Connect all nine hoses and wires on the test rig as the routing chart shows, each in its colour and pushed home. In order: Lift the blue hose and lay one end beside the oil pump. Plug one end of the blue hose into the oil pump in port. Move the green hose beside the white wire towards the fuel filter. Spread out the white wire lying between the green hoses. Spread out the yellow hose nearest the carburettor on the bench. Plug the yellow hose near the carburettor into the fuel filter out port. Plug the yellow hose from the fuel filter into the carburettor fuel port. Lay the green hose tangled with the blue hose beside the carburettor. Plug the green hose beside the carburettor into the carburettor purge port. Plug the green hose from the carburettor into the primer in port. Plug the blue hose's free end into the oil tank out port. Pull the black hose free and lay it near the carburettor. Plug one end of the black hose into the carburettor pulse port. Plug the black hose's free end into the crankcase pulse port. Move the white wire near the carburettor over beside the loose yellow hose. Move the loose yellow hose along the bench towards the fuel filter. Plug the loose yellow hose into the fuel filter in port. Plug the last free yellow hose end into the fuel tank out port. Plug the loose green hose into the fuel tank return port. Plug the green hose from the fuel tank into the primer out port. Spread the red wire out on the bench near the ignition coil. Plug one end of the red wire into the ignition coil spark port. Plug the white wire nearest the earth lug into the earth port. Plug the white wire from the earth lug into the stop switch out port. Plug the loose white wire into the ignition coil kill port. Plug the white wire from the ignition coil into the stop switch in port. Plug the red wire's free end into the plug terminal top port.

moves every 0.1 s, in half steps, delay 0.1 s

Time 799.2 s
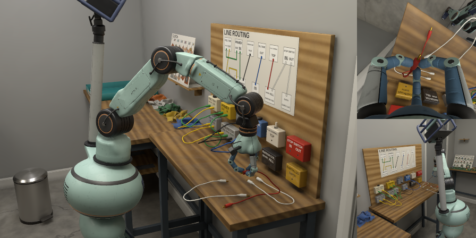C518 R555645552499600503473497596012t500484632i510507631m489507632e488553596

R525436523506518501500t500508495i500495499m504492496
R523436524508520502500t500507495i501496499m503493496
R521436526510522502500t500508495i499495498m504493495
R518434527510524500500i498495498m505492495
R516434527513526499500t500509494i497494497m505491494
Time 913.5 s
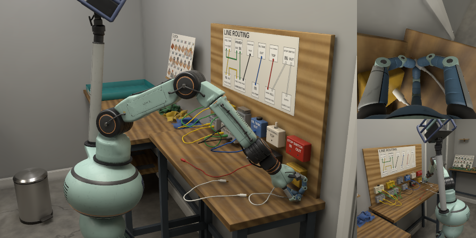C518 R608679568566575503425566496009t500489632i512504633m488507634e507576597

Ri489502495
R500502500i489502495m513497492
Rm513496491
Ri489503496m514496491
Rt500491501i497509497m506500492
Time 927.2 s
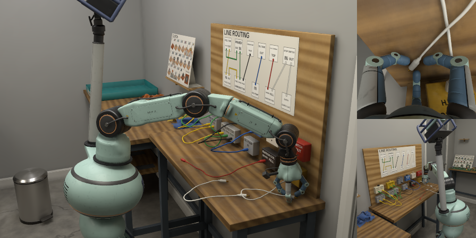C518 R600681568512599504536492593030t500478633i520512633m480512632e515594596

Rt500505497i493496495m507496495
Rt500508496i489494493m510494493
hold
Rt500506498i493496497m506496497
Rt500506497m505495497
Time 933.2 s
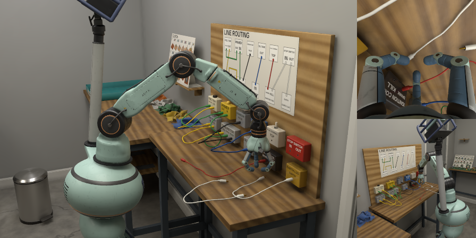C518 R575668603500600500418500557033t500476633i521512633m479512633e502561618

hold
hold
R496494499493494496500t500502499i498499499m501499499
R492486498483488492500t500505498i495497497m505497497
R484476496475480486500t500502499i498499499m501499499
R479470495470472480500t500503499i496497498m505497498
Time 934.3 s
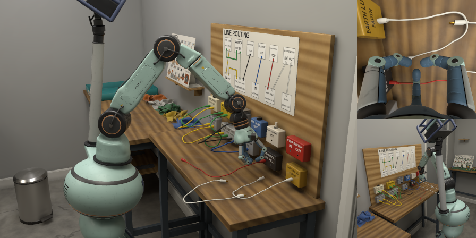C518 R570660601528593475408533522020t500481631i515509630m485509630e486545625

R494498501495458478500
R496500499500460482500t500499501
R495502497504462484500
R495502497508464485500
R494504499513462489500
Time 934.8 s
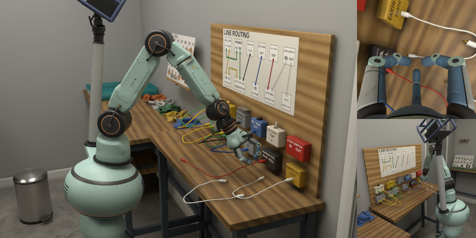C518 R569658601556582487418553481024t500480633i517510632m483510632e479540623

R492510498516460492500
R493516496518458494500
R493522496519460498500
R491524496520464501500
R493520496516470502500
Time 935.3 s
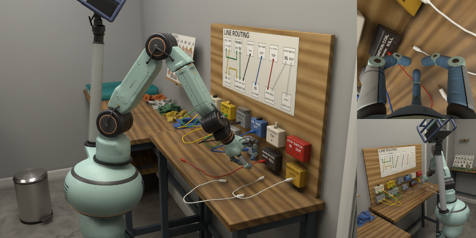C518 R567661601560577521432563462024t500479633i517510632m483510632e482543613

R495516497512478503500
R499508498508488502500
hold
R500500500500500500500
hold
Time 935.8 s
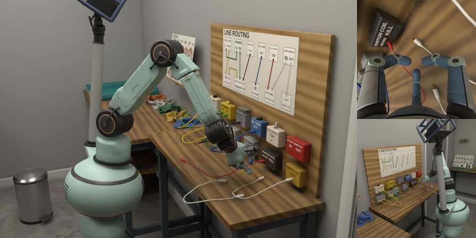C518 R565664601554575538438566457024t500479633i517510632m483510632e487548606

hold
R515508506
R532518512
R552528517
R561534519
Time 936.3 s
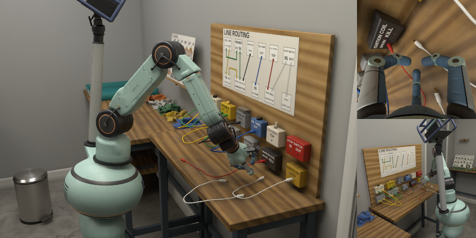C518 R567666602554575538438566457024t500479633i517510632m483510632e489550606

R555538517500498500500
R544540515
R524536510499500498500
R507530504
R500516502
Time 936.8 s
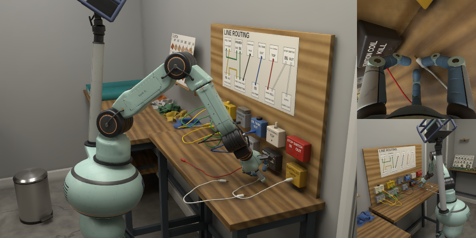C518 R581676607553576538438565456024t500479633i517510632m483510632e499560606

hold
R500500500
hold
hold
R499504498
R497508495
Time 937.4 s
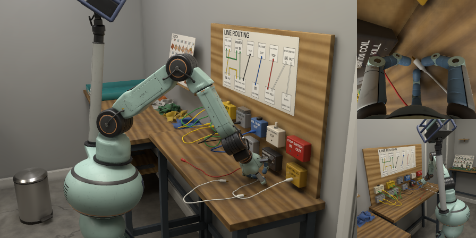C518 R581678607554575538439566456024t500479633i517510632m483510632e500562606

R499508496
Rm500502501
Ri501502501m500503501
hold
Rt500505500i496499501m505500501
hold
Rt500505500
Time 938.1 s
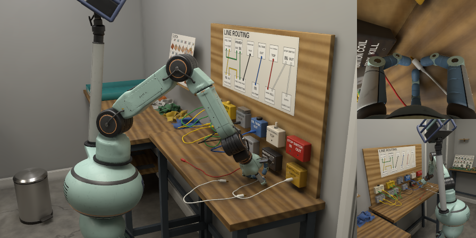C518 R581679606553576538439565456022t500480633i517508632m482508632e501562606

Rt500504500i495499500m506499500
R500504500t500504500i495499500
Rt500500499i499501499m502501499
Rt500501498i496499497m504500497
Rt500504496i492497494m508497494
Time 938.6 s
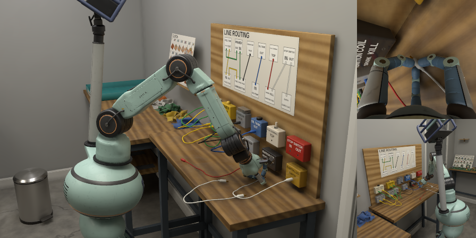C518 R581679606554576538439566456011t500487633i512506633m487505633e501562605

Rt500508496i488495492m512495492
Rt500506496
Rt500504498m512496492
Rt500502499i488495491m513496491
Rt500501501
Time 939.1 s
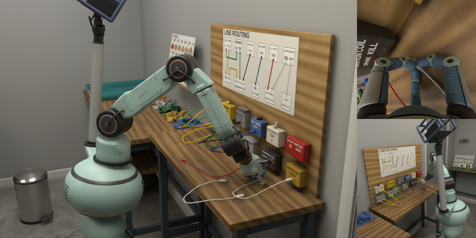C518 R581679606554576538439566456007t500492628i512505632m488504632e501562605

hold
R500502500505500497500i487496491m513497491
R500500500508500492500
R500500500512500486500i487497491
R500498500512500482500
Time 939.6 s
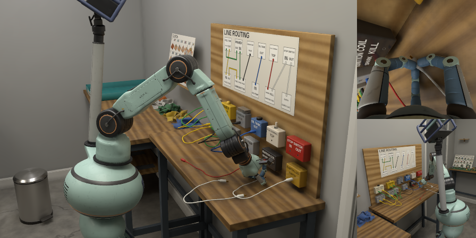C518 R581679606556573540441568458007t500491629i512504632m488504632e501563604

R498498500513500480500
R498496500515500481500
R499492498512500484500i486497490
R500488498
R500484500t500500501m514498490
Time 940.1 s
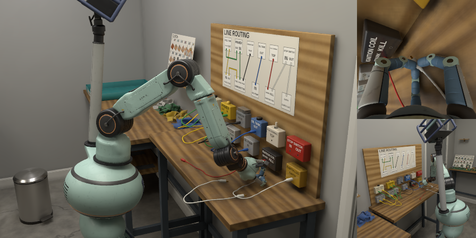C518 R581678606566558547452581466007t500491629i512504632m488504632e502566600

R500478500497500503500
R500476500494500507500
R500476502494500509500i486498490
R500482502496500507500
R500488500
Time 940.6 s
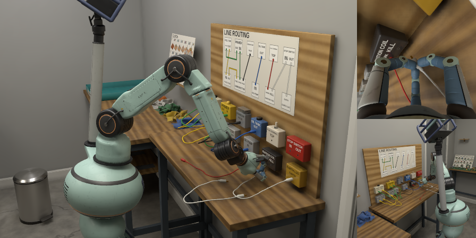C518 R580672606564562546450579464007t500491629i512504632m488504632e499561602

R502494500
hold
hold
Rt500500502m514498490
Ri485498490
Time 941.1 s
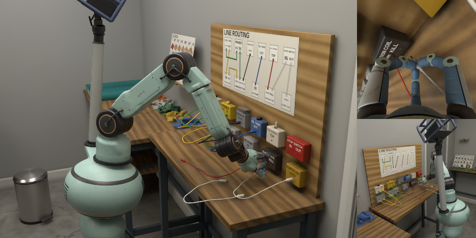C518 R581671606563563545449578464007t500491629i512504632m488504632e498560603

R499494496t500499502
R499484487500504498500t500500501
R499472477500508498500
R500460465500512498500
R503448453500516498500
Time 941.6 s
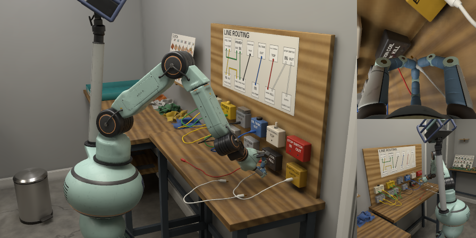C518 R581667604565562544448578465008t500490631i512505632m488504632e496558603

R506438442503518497500
R512434433503520497500
R520438427501520496500
R528444427501518496500
R534450428501516496500
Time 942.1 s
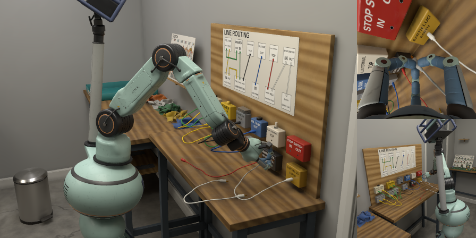C518 R583651587573560533446580476008t500490631i512505632m488504632e488551601

R541464442501512496500i485498489
R547482466501508494500
R546494488
R534500502m515498489
R519500505
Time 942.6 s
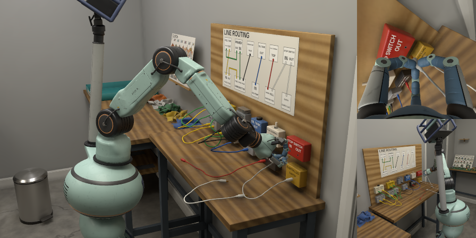C518 R594643575578557527446582482008t500491631i512505632m487504632e490554597

R507500504
R501500502500502498500m515499489
Rt500499500
R500500500
hold
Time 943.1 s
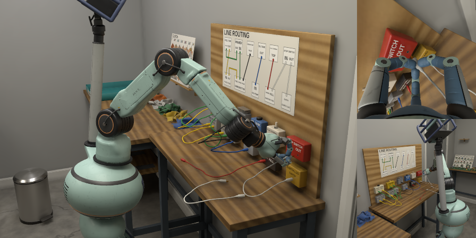C518 R597643575579556526447583482008t500491631i512505632m487504632e491555598

Rm515499490
hold
hold
R507498504499498506500
R515498506496498509500
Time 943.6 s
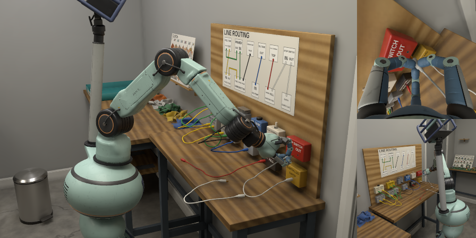C518 R597643575579556526447583482008t500489631i512505632m487504632e491555598

R519496505495498511500
R517496504497500512500
R511498505
R505502503
R503504503
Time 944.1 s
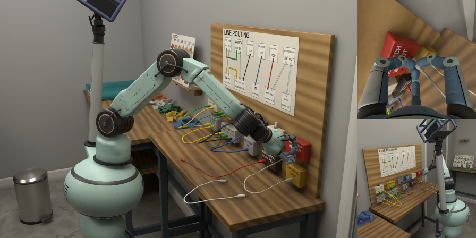C518 R601643577573563526440578480008t500489631i512505632m487505632e493556599

R503504505
R503504505
R503502503i486498490
R504500501500500498500
R506496501501500494500i486497490
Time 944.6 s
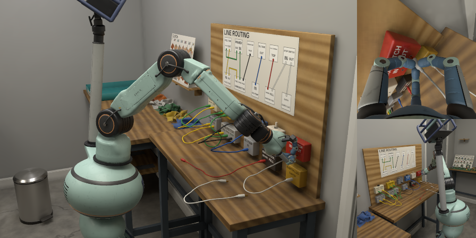C518 R602644577573563525440578480009t500489630i511506632m487505632e494557599

R506494499502498492500t500500501
R504494499501498494500t500504497i489494492m512495492
R504496499501500496500
R500500500500500500500t500504497
Rt500502499
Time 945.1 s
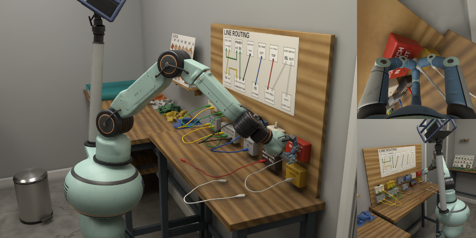C518 R603643577576559527444580480008t500491630i512505632m488505632e494557599

Ri488496492
hold
hold
R500498500
R499496498500502498500m512496491
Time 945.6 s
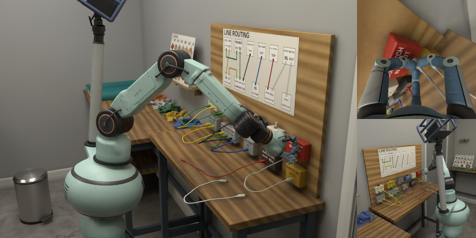C518 R603643577576560527444580480007t500491629i512505632m488505632e494557599

hold
R500498500i487497491
hold
hold
hold
